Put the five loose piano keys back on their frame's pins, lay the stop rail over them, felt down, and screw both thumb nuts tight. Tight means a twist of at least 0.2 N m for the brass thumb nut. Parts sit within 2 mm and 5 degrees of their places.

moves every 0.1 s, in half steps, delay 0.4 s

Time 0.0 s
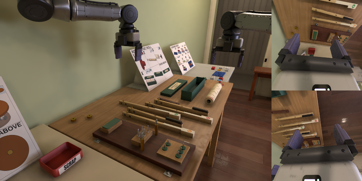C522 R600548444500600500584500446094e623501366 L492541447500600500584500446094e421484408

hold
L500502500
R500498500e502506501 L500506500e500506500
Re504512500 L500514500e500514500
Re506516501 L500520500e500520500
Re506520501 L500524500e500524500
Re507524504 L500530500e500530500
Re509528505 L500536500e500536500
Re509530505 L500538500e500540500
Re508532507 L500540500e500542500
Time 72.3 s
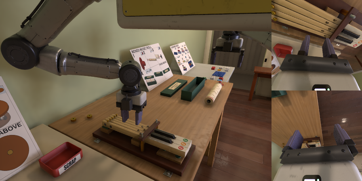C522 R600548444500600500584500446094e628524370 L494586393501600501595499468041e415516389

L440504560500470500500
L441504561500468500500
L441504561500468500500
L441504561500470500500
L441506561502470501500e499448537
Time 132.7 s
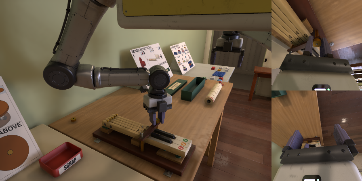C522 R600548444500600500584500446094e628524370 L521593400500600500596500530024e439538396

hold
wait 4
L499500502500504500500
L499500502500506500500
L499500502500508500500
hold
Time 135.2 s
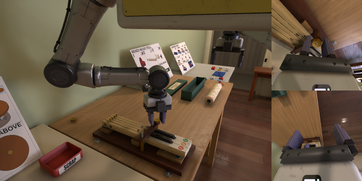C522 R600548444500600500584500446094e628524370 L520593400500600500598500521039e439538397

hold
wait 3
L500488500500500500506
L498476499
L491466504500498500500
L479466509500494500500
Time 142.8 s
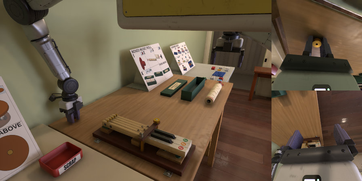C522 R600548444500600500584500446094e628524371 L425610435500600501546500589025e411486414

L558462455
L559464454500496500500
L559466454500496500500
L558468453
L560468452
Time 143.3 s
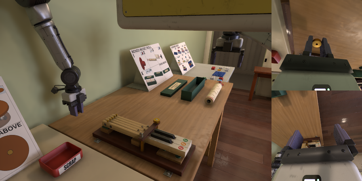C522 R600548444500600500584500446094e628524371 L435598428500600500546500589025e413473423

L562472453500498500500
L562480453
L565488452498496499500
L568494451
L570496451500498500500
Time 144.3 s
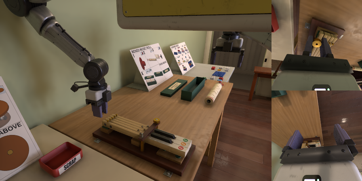C522 R600548444500600500584500446094e628524371 L468587404500600500542500591025e409486411

L567498449500496500500e519594395
L567496453e530590404
L569496452500498500500
L569498450
L567498453500498500500
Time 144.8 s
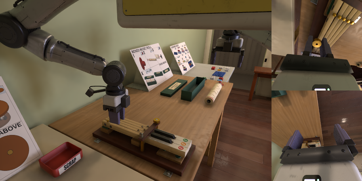C522 R600548444500600500584500446094e628524370 L486587391500600500540500592025e411509390

L554500462
L540502470
L521510484
L507514495e507508500
L500512500
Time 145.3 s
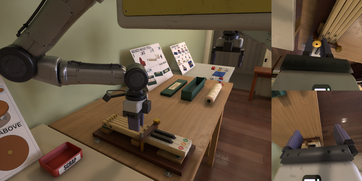C522 R600548444500600500584500446094e628524370 L503586379500600500539500592025e423528372

hold
hold
hold
hold
hold
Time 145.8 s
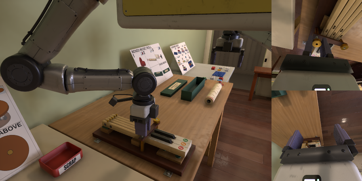C522 R600548444500600500584500446094e628524370 L506588377500600500539500592025e426531370

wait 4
L499500502
L499502502
L499504502
L500506500
L500506500
L500506500
L500506500
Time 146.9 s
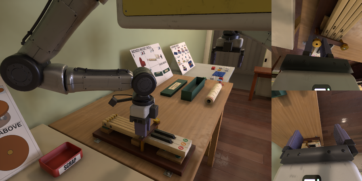C522 R600548444500600500584500446094e628524370 L506589377500600500539500592025e426531370

L500506500
L500506500
L500508500
L500508500
L500506500
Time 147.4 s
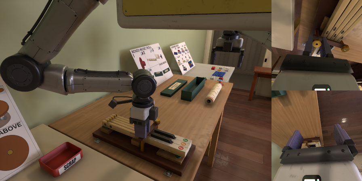C522 R600548444500600500584500446094e628524370 L506591377500600500539500592025e426531370

hold
L499504502
hold
hold
L500504500500522500508
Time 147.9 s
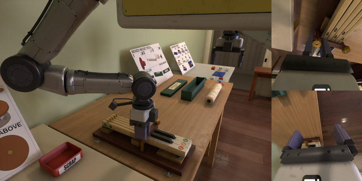C522 R600548444500600500584500446094e628524370 L506592377500600500539500592025e426531370

L500504500500546500500e497496545
L500504500500576500500
L500504500500598500500
L500502500500610500500e506494585
L499502502500612500500
L499502502500612500500
L499502502500612500500
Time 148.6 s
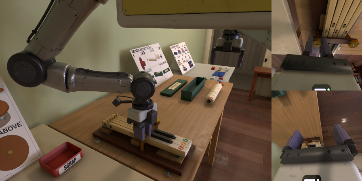C522 R600548444500600500584500446094e628523370 L506592377500600500577500563026e426530381

L499502502500612500500e517492566
L499502502500612500500
L499502502499612502500
L499502502499612502500
L499502502500612500500
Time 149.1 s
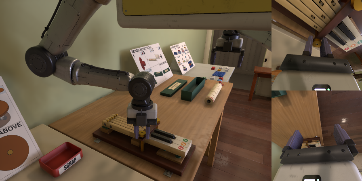C522 R600548444500600500584500446094e628524370 L506592377500600500595500470025e429528399

L501502503500612500500e526492550
L502502501500612500500
L502502501500612500500
L502500501500612500500
L502500501500612500500
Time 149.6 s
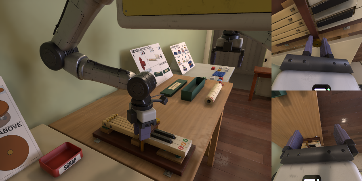C522 R600548444500600500584500446094e628524370 L505592377500600500527500404025e434526412

L502500501500612500500e532492544
L502500501500610500500
L502500501500610500500
L502500501500610500500
L500500500500610500500e543490541
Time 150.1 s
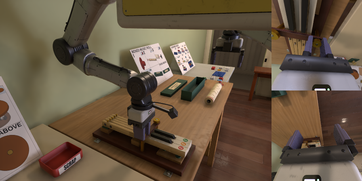C522 R600548444500600500584500446094e628524370 L505592378500600500434500425025e441525423

L500500500500610500500
L500500500499610502500
L500500500499612502500
L500500500500612500500e543490530
L500500500500610500500e523496516
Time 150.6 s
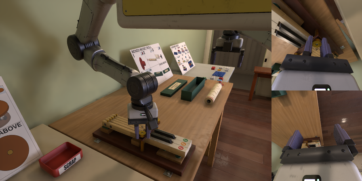C522 R600548444500600500584500446094e628524370 L506592378500600500401500513025e451522434

L500500500500610500500e505500503
L500500500500610500500e497502498
L498500499500606500500e502498501
L498500499500600500500e507498504
L500500500500580500500
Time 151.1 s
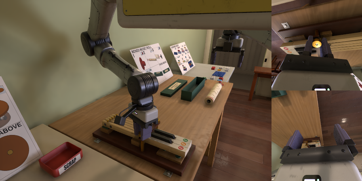C522 R600548444500600500584500446094e628524370 L506592378500600500457499590025e459521440

L500500500500558500500
L500500500499532502500
hold
L500500500500502500500
hold
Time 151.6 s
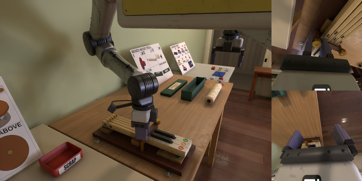C522 R600548444500600500584500446094e628523370 L506592377500600501533499594025e463520441

hold
L500500500500500500514
L500500500500500500509
hold
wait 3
L500500500500496500500
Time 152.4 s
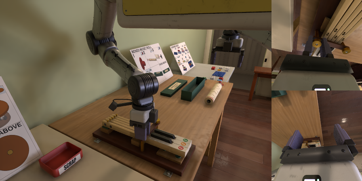C522 R600548444500600500584500446094e628523370 L506592377500600500539500592028e464520442

L500500500500478500500
L499500502500456500500
L498500499500428500500
L498500499500406500500
L498500499500396500500
L500500500500394500500
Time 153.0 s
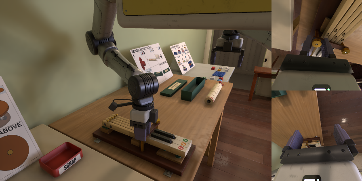C522 R600548444500600500584500446094e628523370 L506592377500600500529500596034e461520441

L500500500501394498500
L500502500503396499500
L500502500500396500500
L500500500500394500500
L499500502500394500500
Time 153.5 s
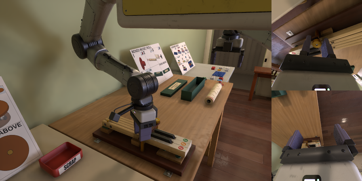C522 R600548444500600500584500446094e628523370 L506592377499600500447500585034e449523431

L500500500500396500500
L500500500500396500500
L500498500502394501500
L500498500502394501500
L501500498500394500500
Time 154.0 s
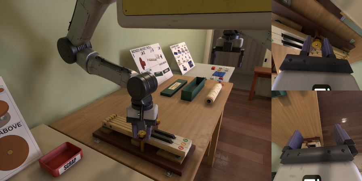C522 R600548444500600500584500446094e628523370 L506593377500600500400500506034e440525421

L500500500500394500500
L500500500502394501500
L500500500503396499500
L501500498501396498500e483506458
L500500500500394500500
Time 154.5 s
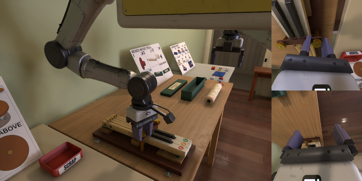C522 R600548444500600500584500446094e628523370 L506592377499600499437499422034e433527410

L502500501500394500500
L500500500500394500500
L500502500500394500500
L500500500500396500500
L500500500502396501500
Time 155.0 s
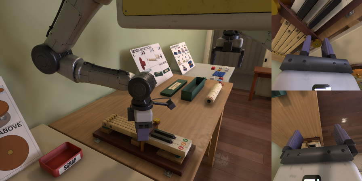C522 R600548444500600500584500446094e628524370 L506592378500600500526500403034e429529398

L501500498502394501500e492506426
L501500498500394500500
L500500500500394500500
L500500500500394500500
L501500498502394501500e513504399
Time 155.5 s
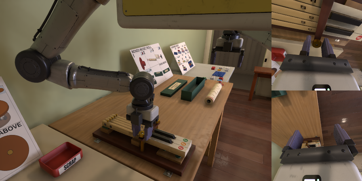C522 R600548444500600500584500446094e628524370 L506592378500600500594500465034e426530380

L500500500502396501500
L500500500502400501500
L500500500502406501500e537500397
L501500498502424501500
L500500500502442501500
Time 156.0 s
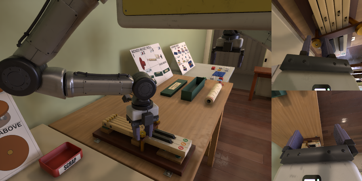C522 R600548444500600500584500446094e628523370 L506592377500600500583500556034e429531355

L499500502501458498500
L500502500501470498500e516498472
L500500500500484500500
hold
hold
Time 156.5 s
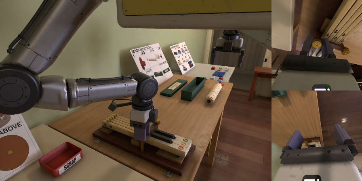C522 R600548444500600500584500446094e628523370 L506592377500600500527500596034e438531335

hold
L500500500500500500497
hold
hold
hold
L500500500500500500497
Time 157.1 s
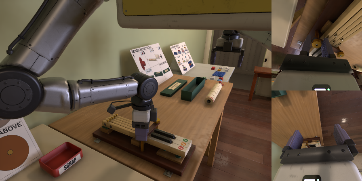C522 R600548444500600500584500446094e628524370 L506592377500600500517500599034e439531333

hold
L500500500500500500497
hold
L500500500500500500497
hold
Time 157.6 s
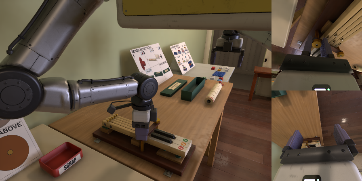C522 R600548444500600500584500446094e628524370 L506592377500600500517500599028e439531333

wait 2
L500500500500504500500
L500500500500522500500
L500500500500544500500
L502500501500572500500e458502580
L502500501500594500500
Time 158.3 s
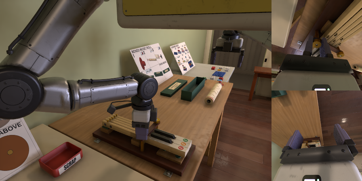C522 R600548444500600500584500446094e628524370 L506592377500600500518500598024e439531334

L502500501500606500500
L502500501500608500500e468500615
L500500500500608500500
L500500500498608499500
L500500500498608499500
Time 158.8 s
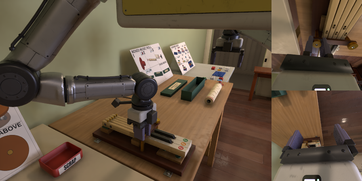C522 R600548444500600500584500446094e628523370 L506593377500600500575500567024e429531353

L500500500500608500500e500494595
L500500500500608500500
L500500500500606500500
L500500500500606500500
L500500500500606500500
